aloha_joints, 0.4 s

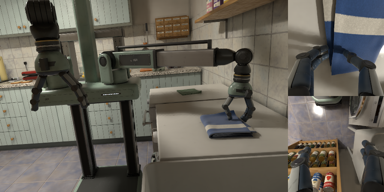R joints -26 104 254 0 -104 -64, 640 113 1057, 0 0 -100, 0 100 0, 126, tips 0 -75 146, 12 74 147, -12 74 147. L joints 59 89 243 2 -93 28, 394 717 881, 0 -8 -100, -5 -100 8, 37, tips 0 27 146, 12 -28 147, -12 -26 147. Torso joints 630. Camera 1172 389 1194, -97 -6 -24, -4 100 -9
[1.024, 1.550, 0.243, 0.039, -1.622, 0.493, 0.29, 0.000, 0.027, 0.146, 0.012, -0.028, 0.147, -0.012, -0.026, 0.147, -0.446, 1.813, 0.254, -0.001, -1.813, -1.124, 1.00, 0.000, -0.075, 0.146, 0.012, 0.074, 0.147, -0.012, 0.074, 0.147, 0.630]

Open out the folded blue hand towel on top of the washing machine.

[1.006, 1.553, 0.223, 0.037, -1.621, 0.512, 0.14, 0.000, 0.017, 0.146, 0.012, -0.018, 0.147, -0.012, -0.015, 0.147, -0.446, 1.812, 0.254, -0.001, -1.813, -1.125, 1.00, 0.000, -0.075, 0.146, 0.012, 0.074, 0.147, -0.012, 0.074, 0.147, 0.630]
